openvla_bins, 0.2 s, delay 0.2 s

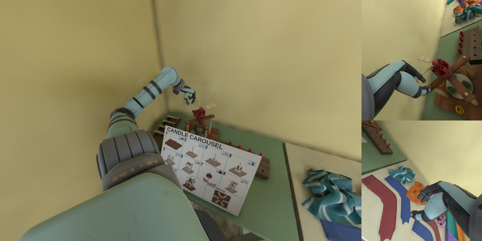R 625 388 53, 12 72 68, 41 -66 62, 32, tips 13 17 104, 20 61 105, 6 62 105. L 55 -103 700, 8 75 65, -93 30 -22, 5, tips 13 -27 104, 13 -53 105, 6 -36 62. Base. Head 61 41. Camera 678, -4 -74 -67

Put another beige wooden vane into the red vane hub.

128 128 128 128 128 128 101 128 128 128 128 128 128 128 128 128 102 146 146 127 107 112 17 128 128 128 128 128 128 128 128 128 128 128 128 128 128
